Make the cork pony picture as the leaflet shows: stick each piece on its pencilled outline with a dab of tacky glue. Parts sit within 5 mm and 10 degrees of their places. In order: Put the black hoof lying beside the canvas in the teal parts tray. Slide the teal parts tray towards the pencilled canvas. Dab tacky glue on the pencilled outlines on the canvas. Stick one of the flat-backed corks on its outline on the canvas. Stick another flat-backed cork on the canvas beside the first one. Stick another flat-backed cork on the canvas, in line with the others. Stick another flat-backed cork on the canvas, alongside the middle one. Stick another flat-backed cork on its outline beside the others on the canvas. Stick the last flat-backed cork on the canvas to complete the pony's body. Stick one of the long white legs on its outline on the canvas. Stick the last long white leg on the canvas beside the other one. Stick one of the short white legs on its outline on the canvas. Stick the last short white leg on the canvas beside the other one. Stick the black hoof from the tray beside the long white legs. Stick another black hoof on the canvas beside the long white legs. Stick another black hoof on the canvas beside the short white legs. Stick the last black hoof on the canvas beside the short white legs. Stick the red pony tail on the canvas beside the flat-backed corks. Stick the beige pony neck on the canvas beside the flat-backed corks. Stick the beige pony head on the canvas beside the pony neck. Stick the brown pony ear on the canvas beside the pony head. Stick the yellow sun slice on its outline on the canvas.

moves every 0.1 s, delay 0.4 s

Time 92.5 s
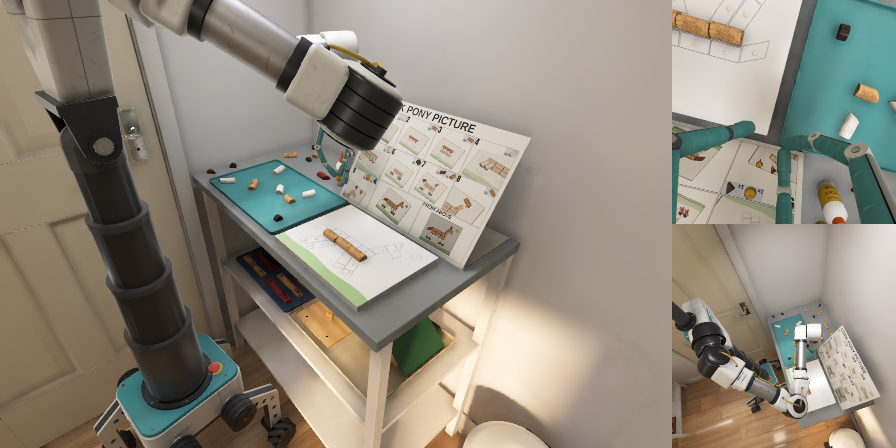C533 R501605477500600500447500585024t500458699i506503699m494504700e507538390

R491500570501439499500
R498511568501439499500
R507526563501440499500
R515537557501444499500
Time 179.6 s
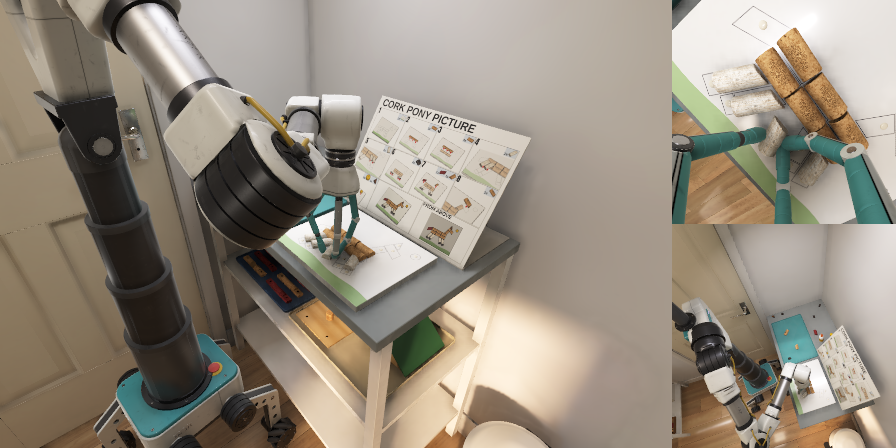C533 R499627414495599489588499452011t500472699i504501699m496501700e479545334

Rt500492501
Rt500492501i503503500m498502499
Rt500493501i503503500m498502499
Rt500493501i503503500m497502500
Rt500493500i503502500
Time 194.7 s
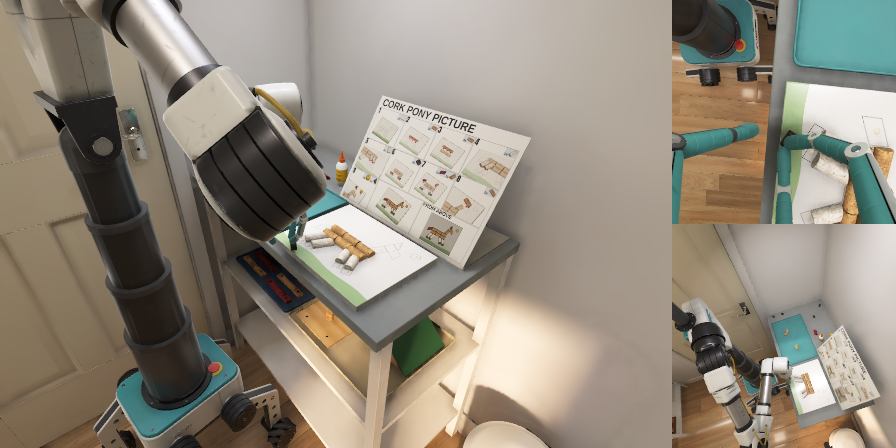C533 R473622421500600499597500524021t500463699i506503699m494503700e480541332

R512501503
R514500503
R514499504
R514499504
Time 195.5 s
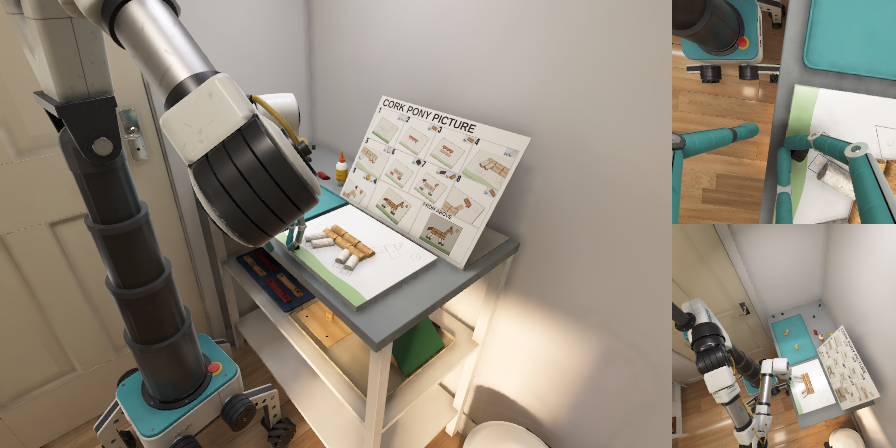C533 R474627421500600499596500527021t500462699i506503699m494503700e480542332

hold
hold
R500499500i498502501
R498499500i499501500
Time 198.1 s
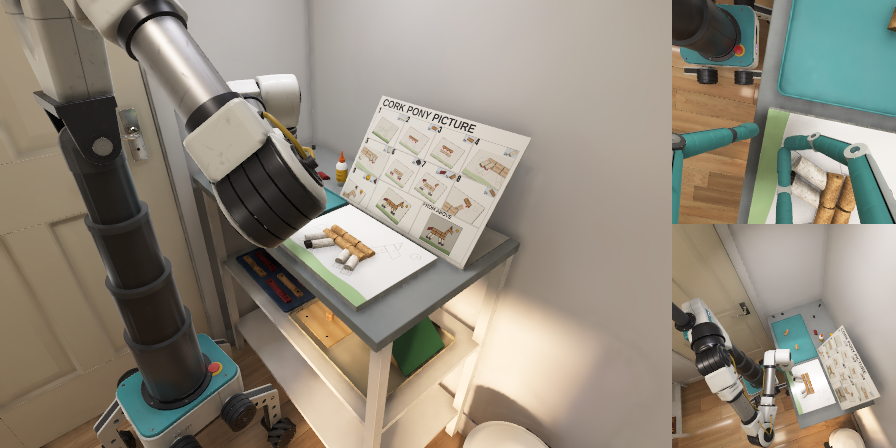C533 R472620437500600499592500539021t500462699i506503700m494504700e482555350

R500491563501440500500
R500493563500440500500
R501494563500440500500
R500495563501440500500
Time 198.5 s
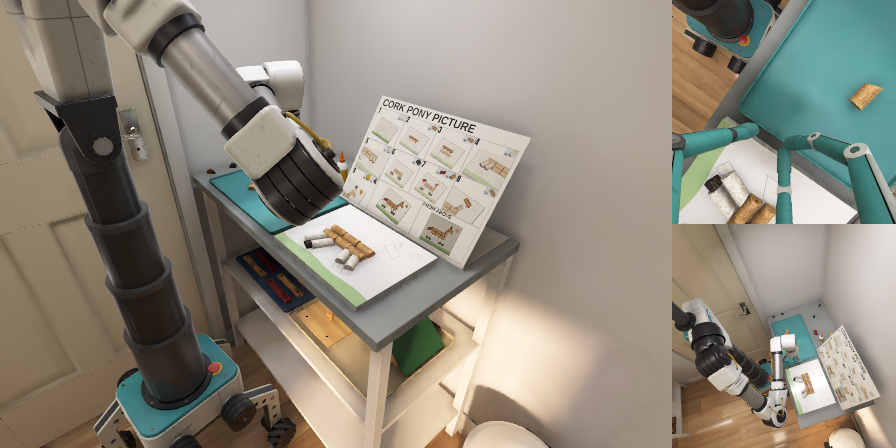C533 R473618455500600499566501575021t500462699i506503700m494504700e487558367

R500496563501440500500
R499498563501440500500
R499501563501440500500
R499503563501440500500
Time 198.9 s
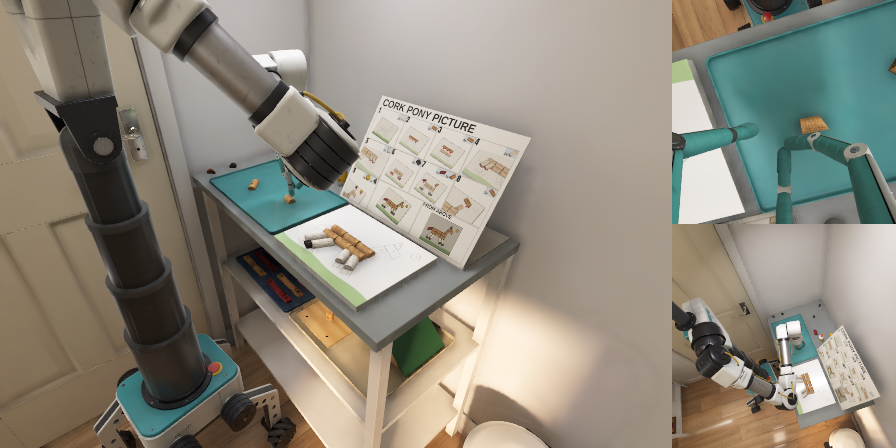C533 R474616478500600499498501600021t500462699i506503700m494504700e494555393

R499505563501440500500
R499505563501440500500
R499506563501440500500
R500507563501440500500
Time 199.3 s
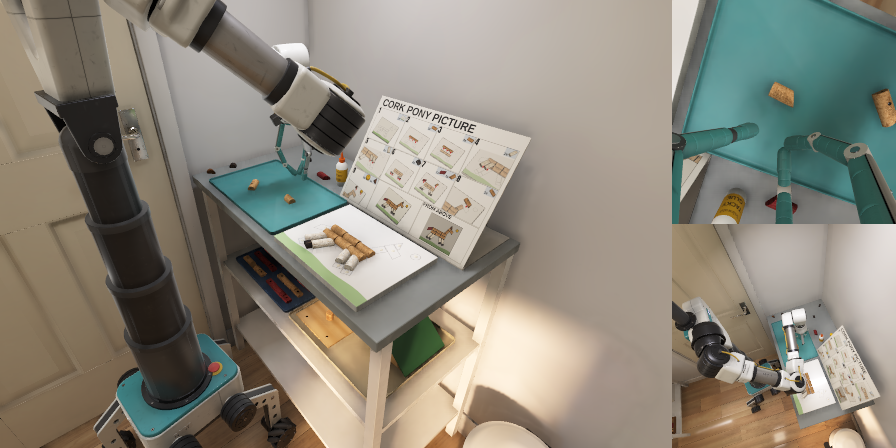C533 R474616498500600500437500578021t500462699i506503700m494504700e496548413

R500507564501442500500
R500507565501446499500
R500507564502455499500
R500507560502465499500
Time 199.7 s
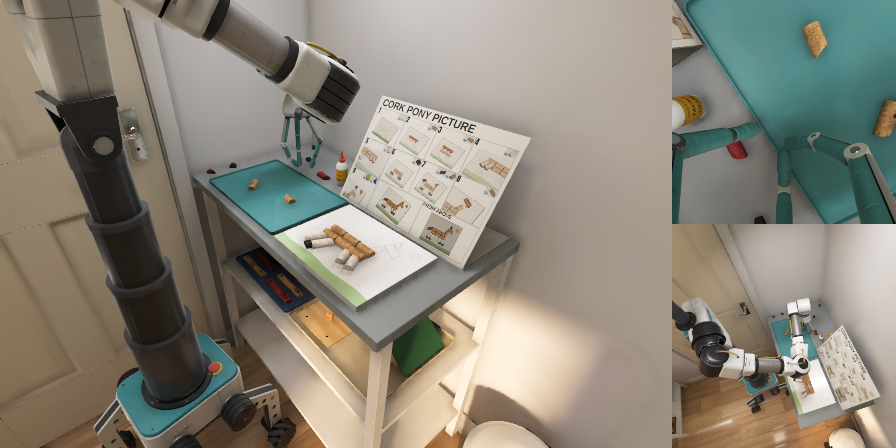C533 R474618516499600500405499532021t500462699i506503700m494504700e494543427

R500509551501476500500
R499511541501486499500
R499512526501493499500
R499511514
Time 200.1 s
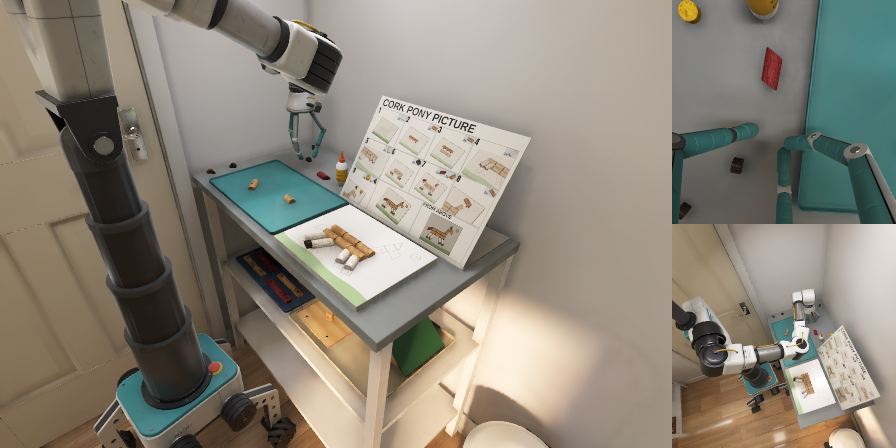C533 R475621539499600500405499468021t500462699i506503700m494504700e482534451

R500508505
hold
hold
hold
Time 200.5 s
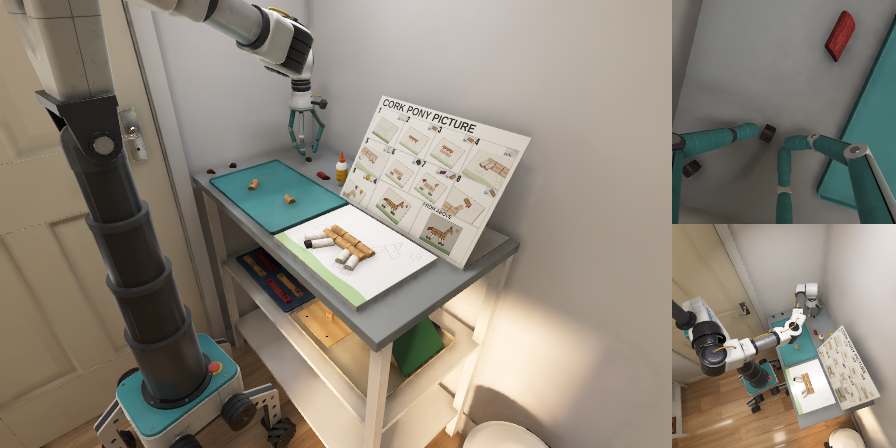C533 R475624552499600500412499453021t500462699i506503700m494504700e472531462

hold
R498506499t500505500i496498500m504498500
R498513499
R498515499500499500500t500505500
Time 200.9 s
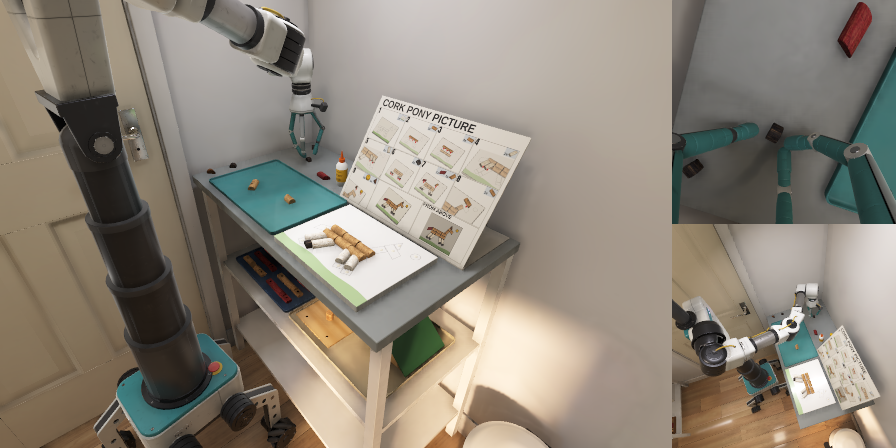C533 R475627553499600500412500452021t500462699i506503700m494504700e469531463

R499512499t500505500i497499499
Rt500505500m503499499
Rt500505500
R499503498t500505500
Rt500505500
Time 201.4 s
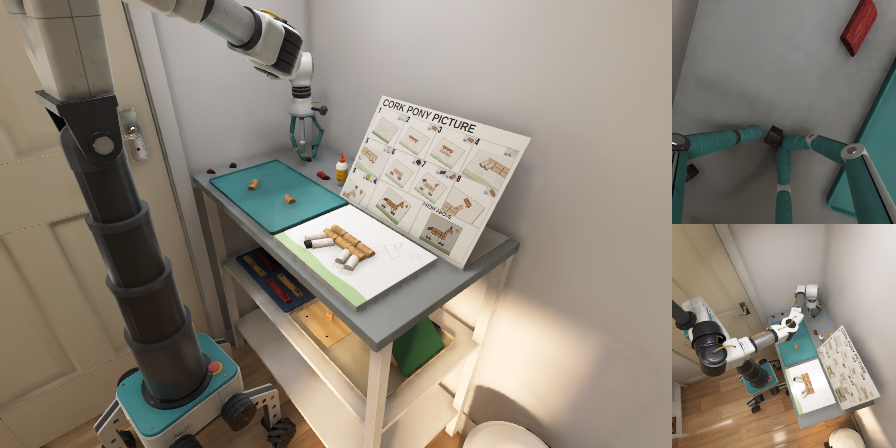C533 R475631553499600500412500452016t500468699i505502700m495502701e466533464

Rt500504500
Rt500505500
Rt500503499i493498497m506497497
Rt500506498i488494495m512494495
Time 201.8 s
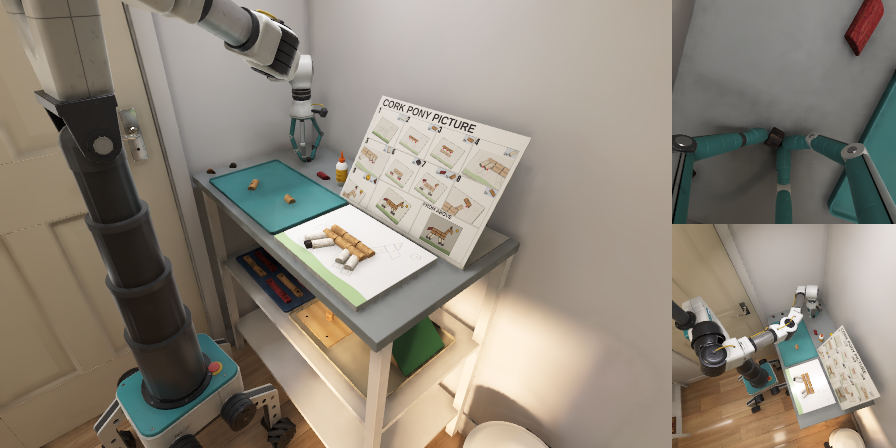C533 R475631553499600501413500451011t500475699i505502700m495502700e466533464

Rt500510497i484492493m517491493
Rm516492493
hold
Rt500509497
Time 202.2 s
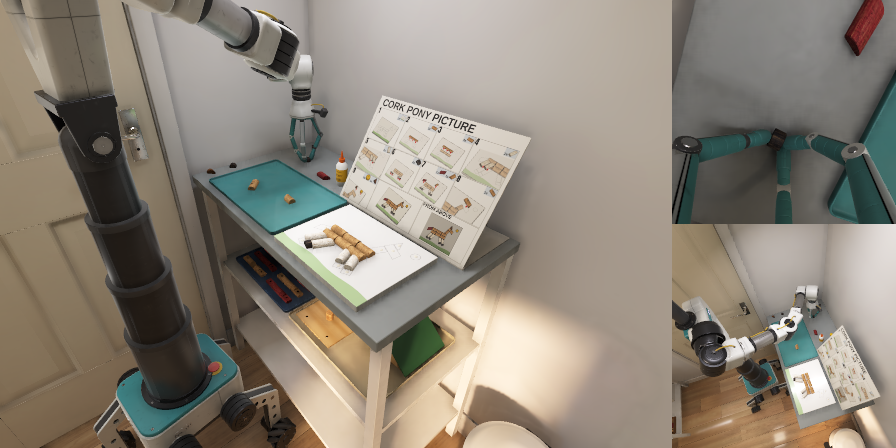C533 R475631553499600501413500451008t500478699i505501699m496502699e466533464

hold
hold
R499497498t500507498i487494495m513493495
R499491496t500505499i489495496m511495496
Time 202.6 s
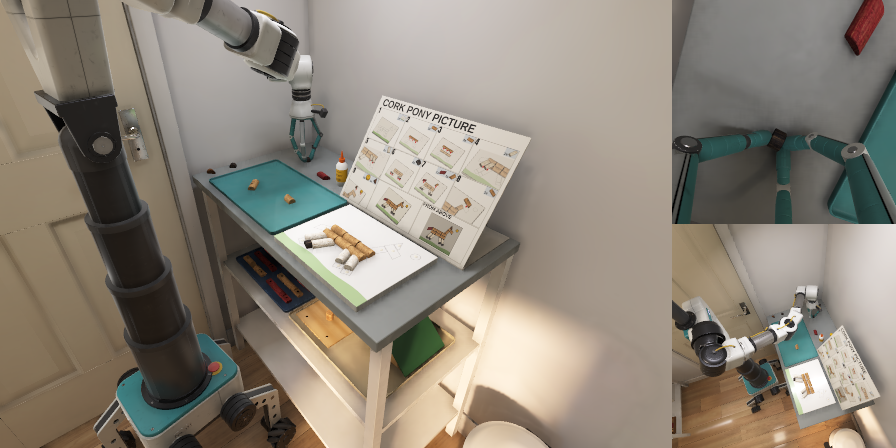C533 R475631553499600501413500451007t500479699i504501699m496501699e466533464

R499483487500502500500t500504499i491496496m509495496
R499475475500504500500t500503500i491496497m508496497e544500469
R500475455500513500500i492497497e557505452
R500477440500524500500t500503499m507497497
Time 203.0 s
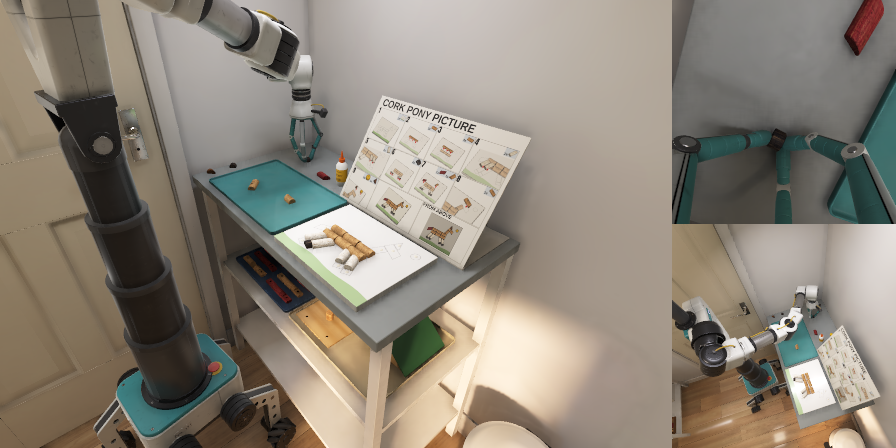C533 R475631553499600501413500451007t500479699i504501699m496501699e466533464

R500482431500538500500t500503499i493497497
R499485430500549501500i493498498m507497498
R499487433499557501500
R499488435499561501500i494498498
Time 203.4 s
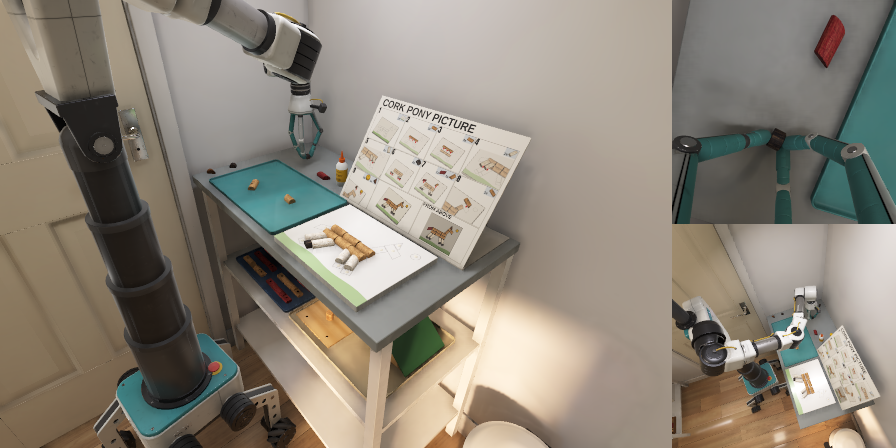C533 R475625545500600501409500458008t500478699i505501700m496501700e478533456

R500488437499562501500
R500489438499563500500m506497497
R500489438499563500500t500502500
R500490438499563500500
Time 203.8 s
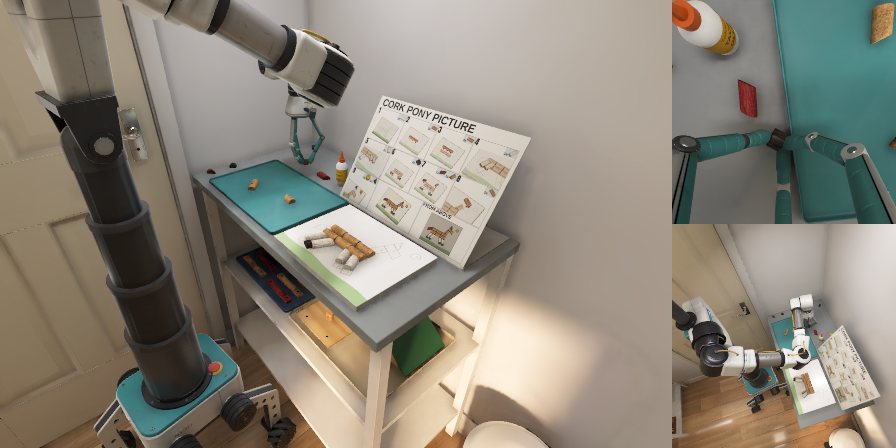C533 R476620523500600502400500508008t500477699i505501700m496502700e493539434

R500492438499563500500
R500494438499563501500t500503499
R500496438499563501500
R501497438499562500500
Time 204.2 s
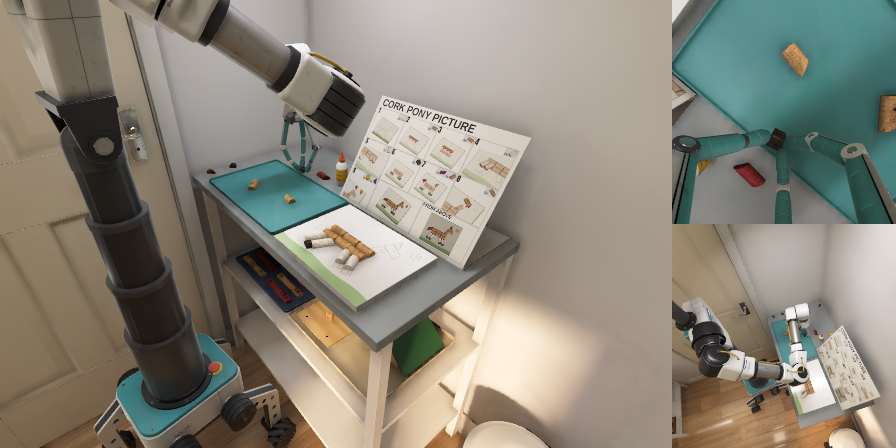C533 R476616500501600502434499575009t500477699i505501700m496501700e497548411

R500499438499562500500e489510438
R500501438499562500500e487507437
R499503438499563500500
R499504438499563500500
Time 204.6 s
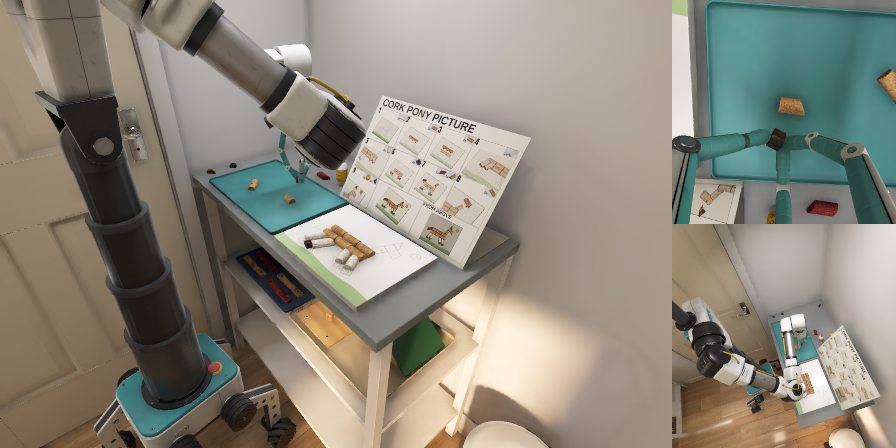C533 R476615480500600501497499600009t500477699i505501700m496501700e495554391

R499505437499561500500
R500505436499558500500
R500505437499550499500
R500505439499540499500
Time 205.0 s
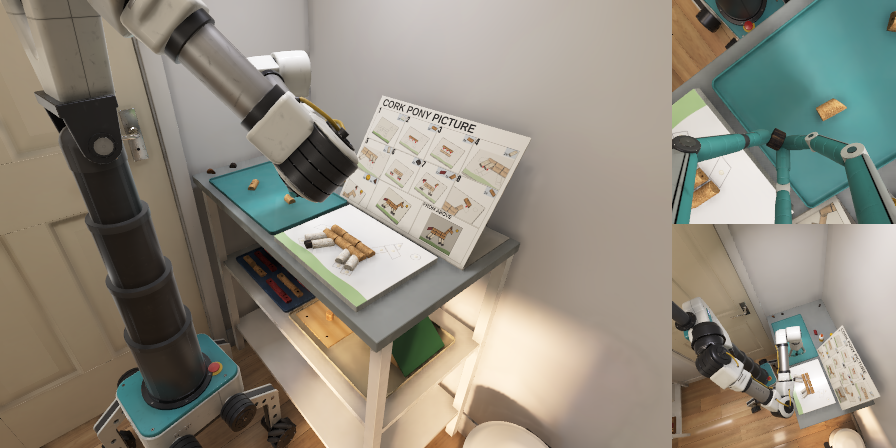C533 R476616463500600500554500584009t500477699i505501700m496501700e491556376

R499506446499527499500
R499508455499516500500
R499509469
R499510483
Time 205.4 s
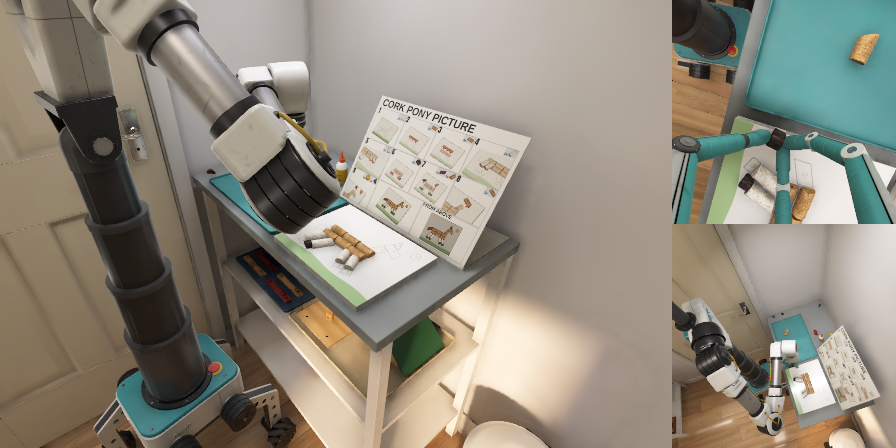C533 R476618443500600500593500538009t500477699i505501700m496501700e485555355

R499507493
hold
hold
hold
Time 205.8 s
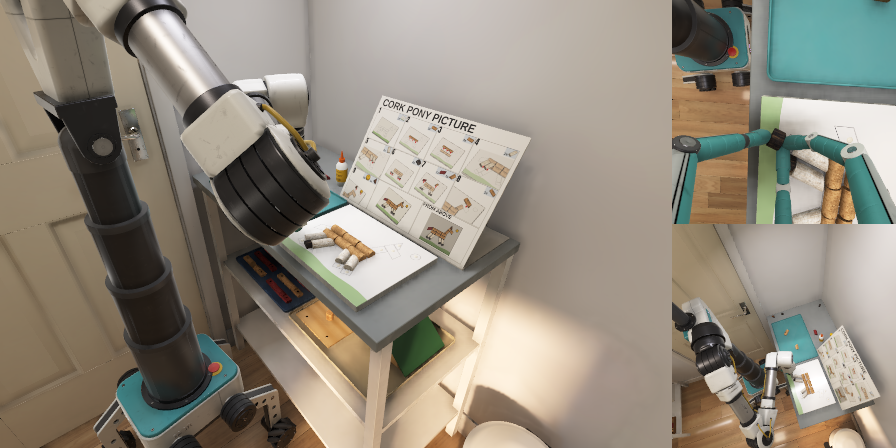C533 R476621428500600499598500520009t500477699i505501700m496501700e481547339

hold
R499507500t500506499i489495496m511495496
R499514500t500509498i486493494m514493494
R498517500
R498513501i486493494m514493494
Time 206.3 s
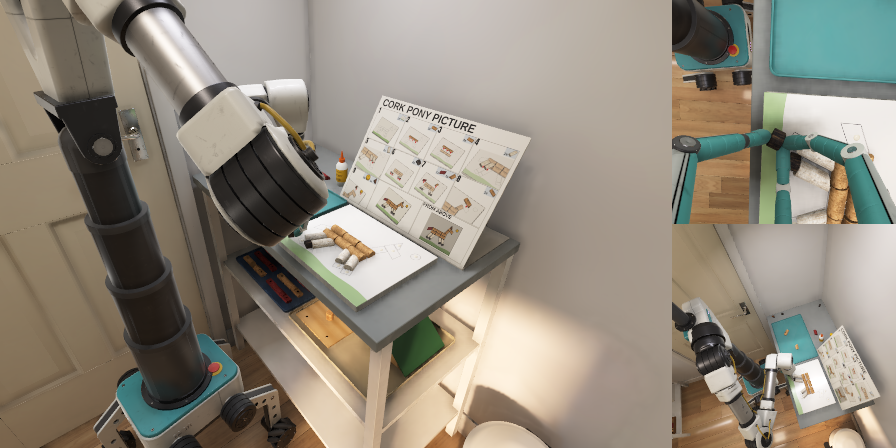C533 R476622428500600499598500519009t500477699i505501700m496501700e481547338

R499507501500501499500
R499503500
Rt500509497
hold
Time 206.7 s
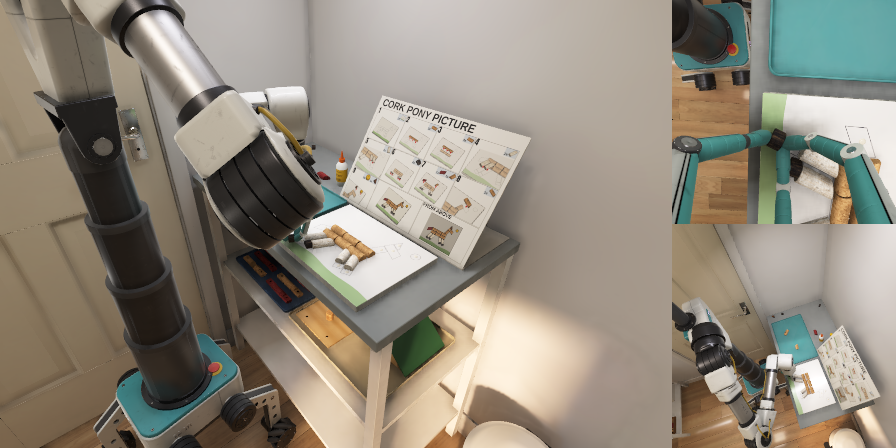C533 R476627428500600499598501519007t500478699i504501700m496501700e480548338

hold
Rt500495500i501503500m499502500
hold
Rt500494501m499502500
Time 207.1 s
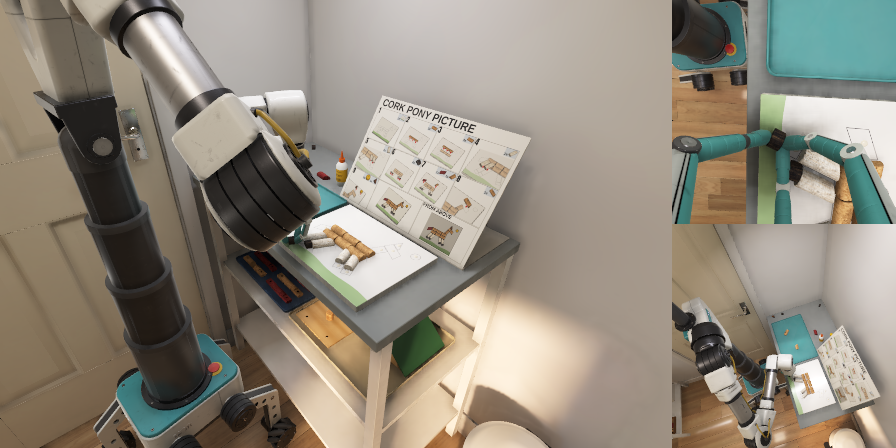C533 R476627428500600499598500519007t500478699i504501700m496501700e479549338

Rt500494500m499502500
Rt500495500m499503500
Rt500495500i501503501m499504501
Rt500494500i501505501m500505501
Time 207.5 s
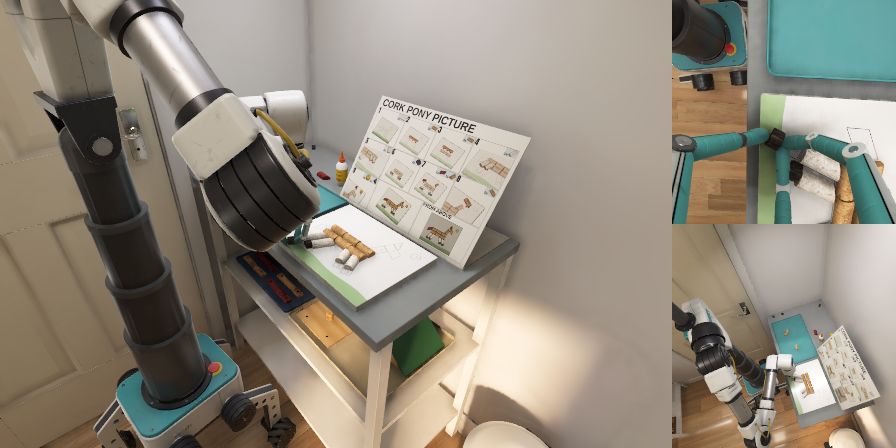C533 R476627428500600499598500519012t500474699i505502699m495502699e479549338

Ri502506501
Ri502506502m501503501
Rm502500501
hold
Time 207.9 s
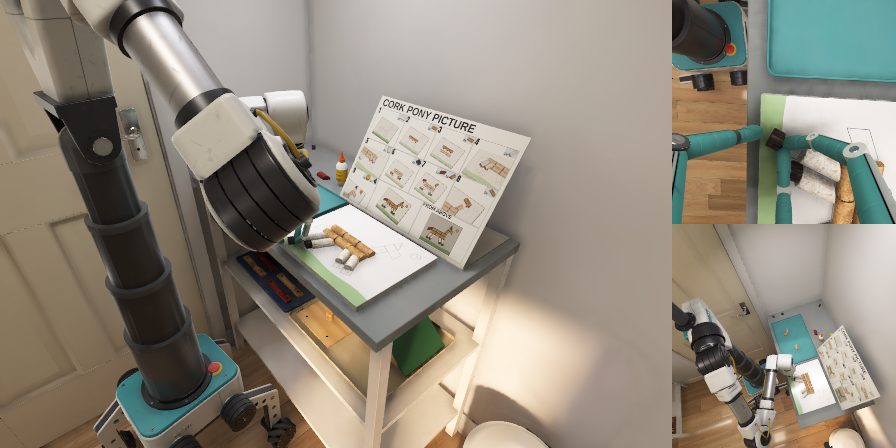C533 R476627428500600499598500519018t500467699i505502699m494503699e479549338

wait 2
R499492500
R497484500500499500500
R489481498500498500500
R479485496501496500500
R471493494501495500500
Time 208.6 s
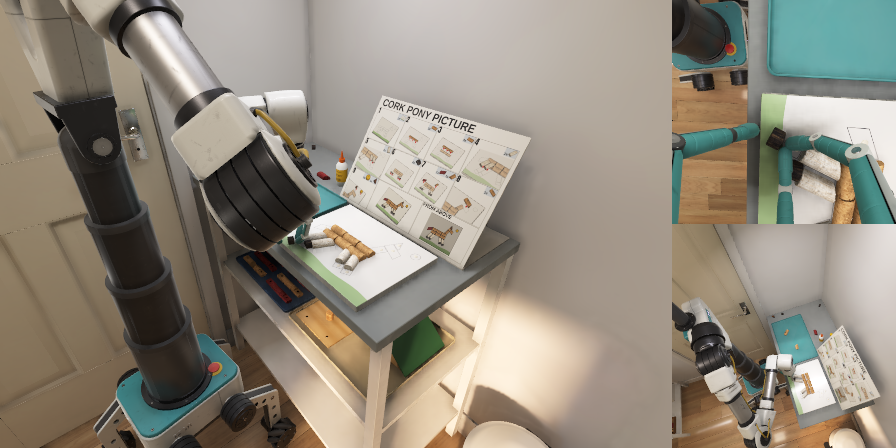C533 R476627428500600499598500519022t500463699i506505700m495505700e479549338

R469500493500495500500t500499501
R476508495
R488514498500498500500
R498513501
